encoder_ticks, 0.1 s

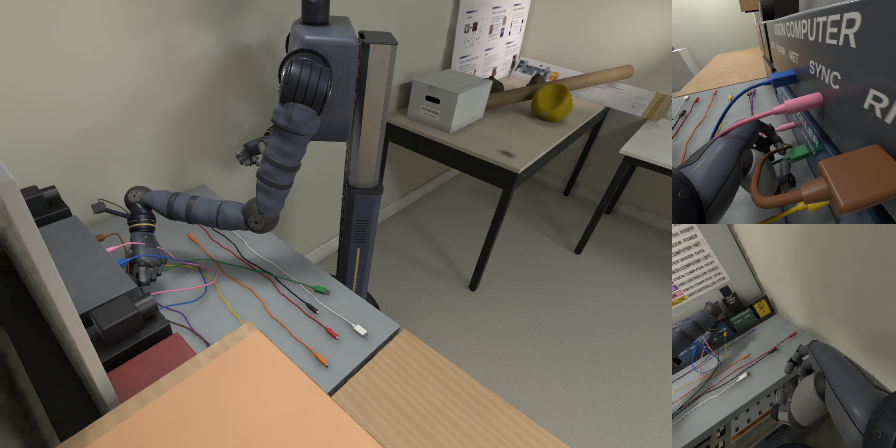R joints -48 18 9 123 89 -45 -15, 254 -146 102, 0 87 -50, 100 1 0, 13, tips 17 27 107, 17 67 108, 6 43 74, -10 40 66, -21 39 59. L joints 15 8 -10 81 -39 -110 141, 480 387 49, 30 41 -86, 70 -71 -9, 1, tips 18 -34 105, 19 -57 107, 6 -43 68, -10 -41 60, -22 -40 55. Torso joints 762. Base. Camera 58 1108 786, -7 -80 -59, -100 4 6
1507,2255,2149,3450,3063,1536,1881,13,17,27,107,17,67,108,6,43,74,-10,40,66,-21,39,59,2224,2140,1932,2971,1601,796,3647,1,18,-34,105,19,-57,107,6,-43,68,-10,-41,60,-22,-40,55,762,0,0,2048

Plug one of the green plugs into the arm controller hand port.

1507,2254,2149,3450,3063,1536,1881,13,17,27,107,18,68,108,6,44,74,-10,40,66,-21,39,59,2223,2141,1932,2972,1600,796,3647,15,17,-26,107,18,-68,108,6,-44,74,-10,-40,65,-21,-39,59,762,0,0,2048
